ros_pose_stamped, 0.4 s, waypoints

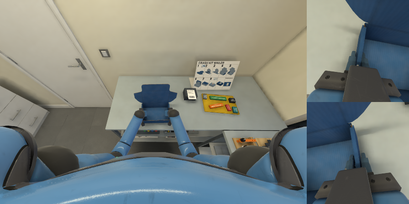R 527 -144 36, 50 2 -87, 2 -100 -1, 23. L 524 103 36, 51 1 -86, 3 -100 0, 16. Base. Head 0 58. Camera 99 0 906, 53 0 -85, 0 -100 0
right_pose: {position: {x: 0.5271, y: -0.1440, z: 0.0360}, orientation: {x: -0.966, y: -0.010, z: -0.259, w: 0.006}}
right_gripper: {position: 0.0226}
left_pose: {position: {x: 0.5239, y: 0.1032, z: 0.0364}, orientation: {x: -0.964, y: -0.013, z: -0.265, w: 0.002}}
left_gripper: {position: 0.0161}
base: {forward: 0.0000, left: 0.0000, turn_left: 0.000}
head: {pan: 0.000, tilt: 1.013}

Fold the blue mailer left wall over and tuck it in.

right_pose: {position: {x: 0.5272, y: -0.1440, z: 0.0357}, orientation: {x: -0.965, y: -0.010, z: -0.260, w: 0.006}}
right_gripper: {position: 0.0260}
left_pose: {position: {x: 0.5239, y: 0.1029, z: 0.0358}, orientation: {x: -0.964, y: -0.013, z: -0.267, w: 0.002}}
left_gripper: {position: 0.0264}
base: {forward: -0.0001, left: 0.0000, turn_left: 0.000}
